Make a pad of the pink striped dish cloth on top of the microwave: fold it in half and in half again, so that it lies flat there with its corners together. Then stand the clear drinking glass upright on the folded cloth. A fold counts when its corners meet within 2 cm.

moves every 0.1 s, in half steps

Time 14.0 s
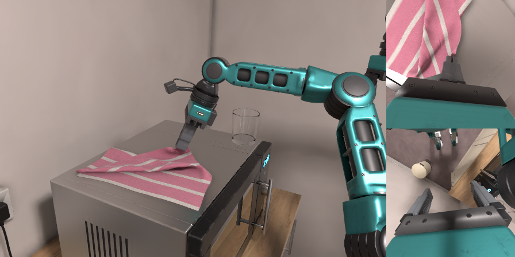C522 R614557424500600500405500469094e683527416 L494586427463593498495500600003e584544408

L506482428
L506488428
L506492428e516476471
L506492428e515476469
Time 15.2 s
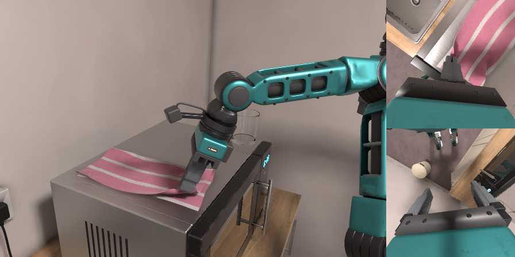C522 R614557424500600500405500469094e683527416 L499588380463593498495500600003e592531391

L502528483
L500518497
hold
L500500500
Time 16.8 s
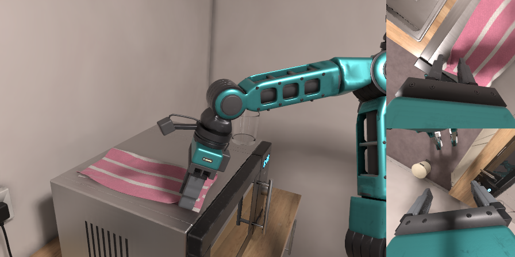C522 R614557424500600500405500469094e683527416 L498592376474596498501502600037e587530389

L502510449499524451500e408494481
L514510452500522453500e419506495
L514510472499514471500
L506508491
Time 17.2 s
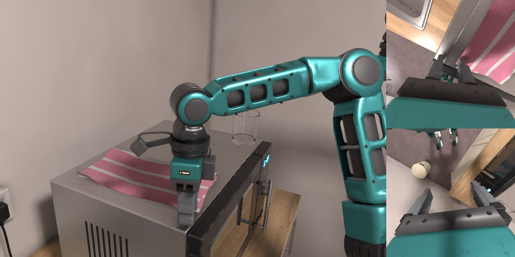C522 R613557424500600500405500469094e683527416 L500594368500600500515500599037e571529386

L502504499
L501500502
L500484503500496500500
L502464506500490500500
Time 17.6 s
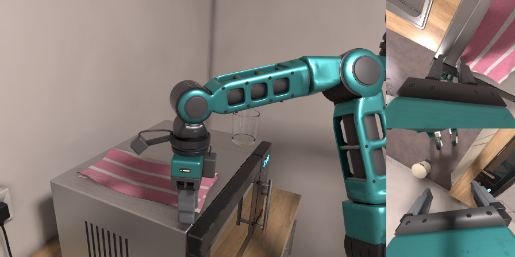C522 R613557424500600500405500469094e683527416 L500592368500600500512500599037e571529386

L509444518501468502500
L515438534501442502500
L518454541501428502500
L519478543501424502500e521524544
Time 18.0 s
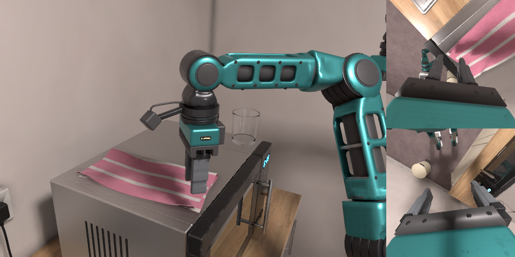C522 R614557424500600500405500469094e683527416 L504581376499600500468499595037e575532393

L521494542501422502500e522526543
L522502543504422502500e524526539
L523510545504422502500e525530541
L521514542503424500500e522534543
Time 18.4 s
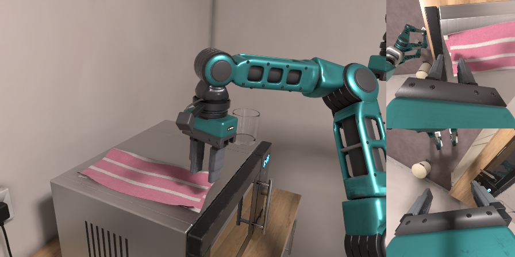C522 R614557424500600500405500469094e683527416 L509582386496600501420497561037e580538402

L515514531503444500500
L509510518503468500500
L505504506502486499500
L501500502500496500500
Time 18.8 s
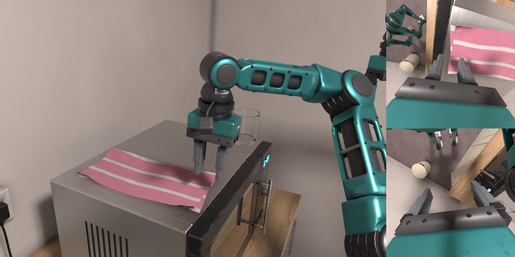C522 R614557424500600500405500469094e683526416 L511583389496600502409496541037e582542407

hold
hold
L496514501
L490528503
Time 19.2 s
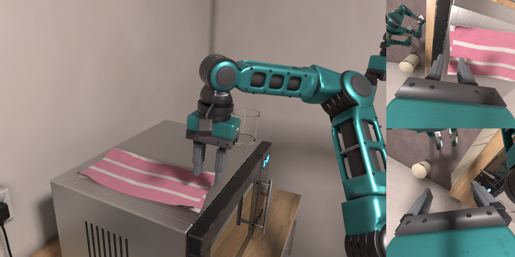C522 R614557424500600500405500469094e683526416 L510585389496600501409496541037e582543408

L488540504
L490546503
L494540502
L498528501
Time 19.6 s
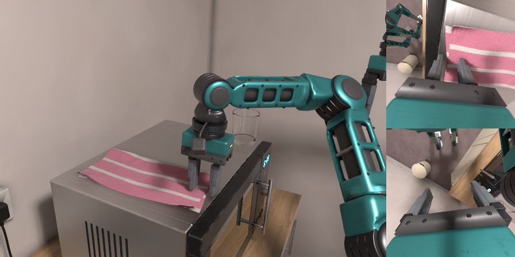C522 R614557424500600500405500469094e683526416 L508594390496600501409496541037e580546410

L500514500
hold
hold
L500506500500500500464
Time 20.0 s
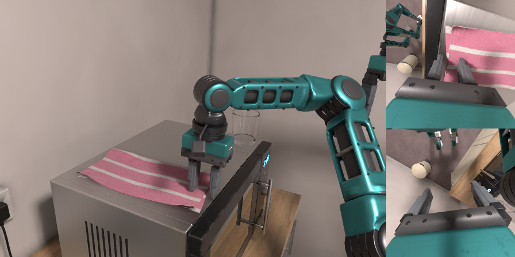C522 R614557424500600500405500469094e683526416 L508594390496600502409496541036e580546411

L497506502
L491506504
L488506507
L485506506
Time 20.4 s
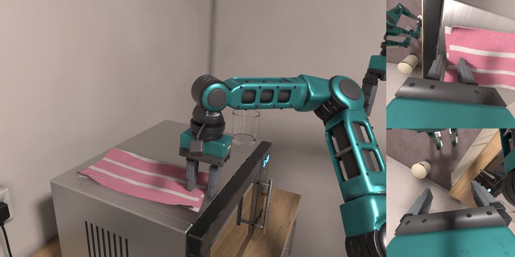C522 R614557424500600500405500469094e683526416 L507594390496600502409496542038e579546411

L485506506
L485506506
hold
L498506501
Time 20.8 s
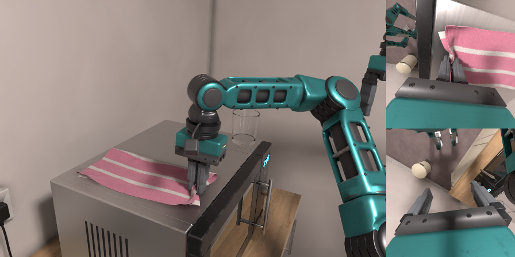C522 R614557424500600500405500469094e683526416 L505594391495600502409495542007e578547411

hold
hold
hold
hold
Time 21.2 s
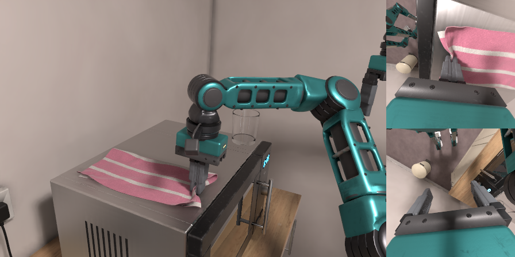C522 R614557424500600500405500469094e683526416 L505594391495600502409495542004e578547411

hold
L496482501
L491462504501500502500
L480442510504500505500
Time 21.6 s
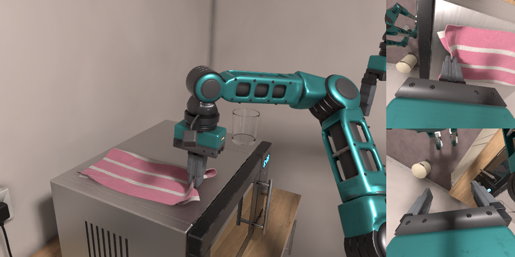C522 R613557424500600500405500469094e683527416 L503589392494600502409494542003e577546410

L468432514504500509500
L453434520507500512500
L440442527509498516500
L431452531509500518500
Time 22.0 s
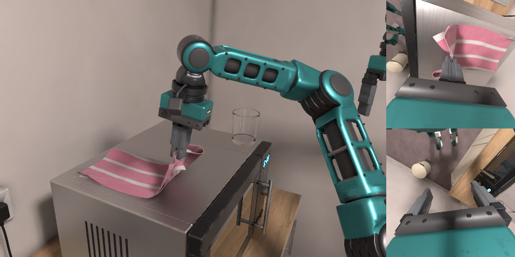C522 R614557424500600500405500469094e683526416 L492575397484599507410483540003e571543406

L426464535510500520500e464494482
L423478537512500523500
L420490537512500523500
L420504537510500523500
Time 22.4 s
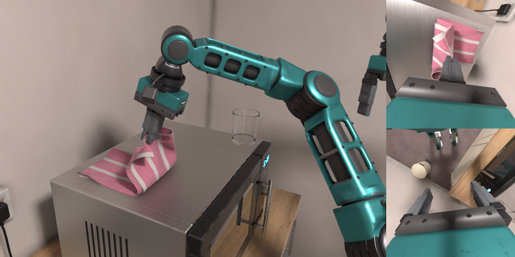C522 R614557424500600500405500469094e683527416 L475571405469594515414466539003e562543403

L420520537510500523500
L426534535511500522500
L435548531510500520500
L448562524506498515500
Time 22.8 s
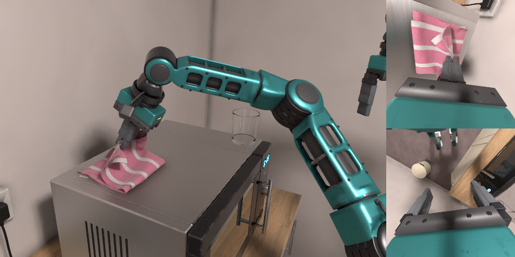C522 R614557424500600500405500469094e683526416 L459579412455587521421451536003e556548404

L463568517504498512500
L480558510503500508500
L494542505
L498522501
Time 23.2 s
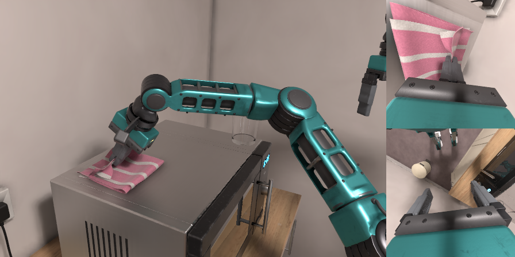C522 R614557424500600500405500469094e683526416 L455590414452585522423447534003e555553408

hold
hold
hold
hold
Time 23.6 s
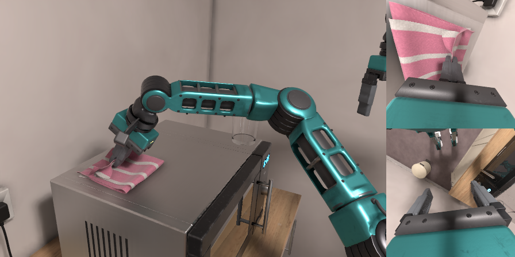C522 R614557424500600500405500469094e683527416 L455591414452585522423447534003e555553408

hold
hold
hold
L500500500500500500517
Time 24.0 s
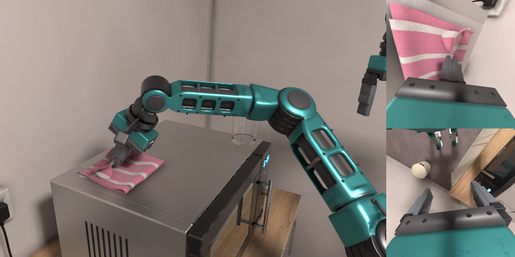C522 R614557424500600500405500469094e683527416 L455590414452585522423447534003e555553408

hold
hold
hold
hold
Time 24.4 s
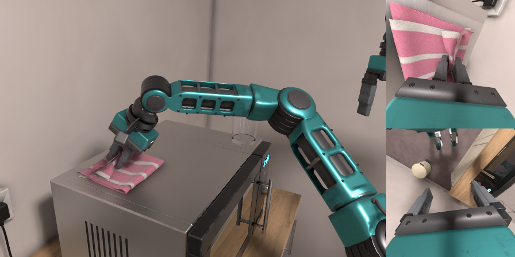C522 R614557424500600500405500469094e683527416 L455590414452585522423447534020e554553408

hold
L498500501
L482500509
L465500516
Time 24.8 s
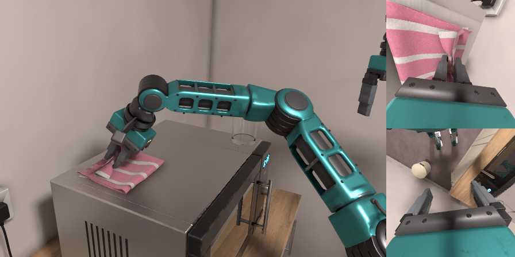C522 R614557424500600500405500469094e683527416 L452590415452585522423447534020e553554408

L457502519
L457500519
L457498519
L462496519
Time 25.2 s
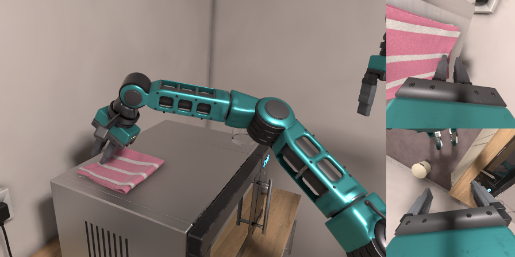C522 R614557424500600500405500469094e683526416 L443590419452585522422447534020e543558404

L477480512
L498456507
L526440501
L544440499
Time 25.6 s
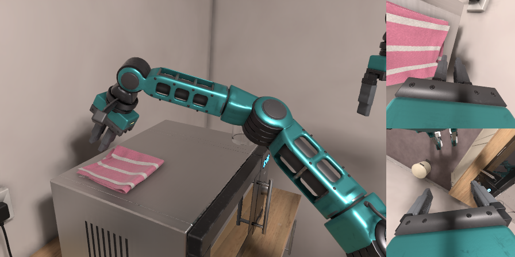C522 R613557424500600500405500469094e683527416 L445580420452585522423447534020e540556401

L542456499
L529478499
L512494499
hold
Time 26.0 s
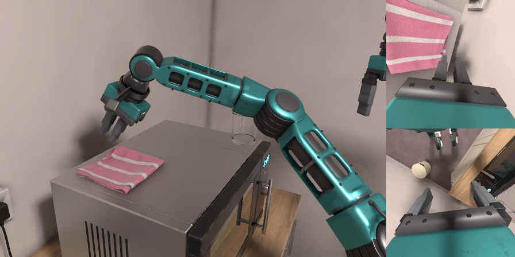C522 R614557424500600500405500469094e683527416 L450576420452585522423447534020e546553402

L500500500
hold
hold
hold
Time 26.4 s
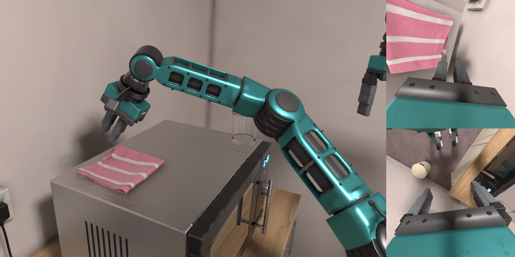C522 R614557424500600500405500469094e683527416 L450576420452585522423447534020e546553402

hold
L501502502
hold
L500500500
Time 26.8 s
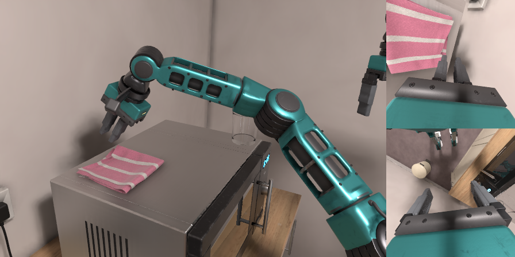C522 R614557424500600500405500469094e683527416 L450576421452585522423447534020e546553403

hold
hold
L478504484
L453510467
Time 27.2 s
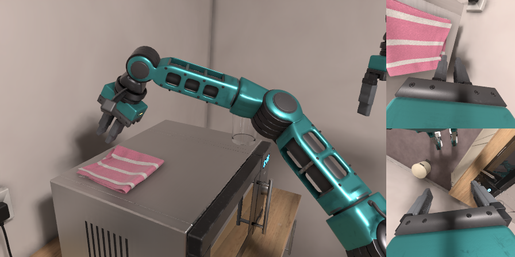C522 R614557424500600500405500469094e683527416 L447577418452585522423447534020e544553401

L434524452
L428536447
L443546457
L465550473
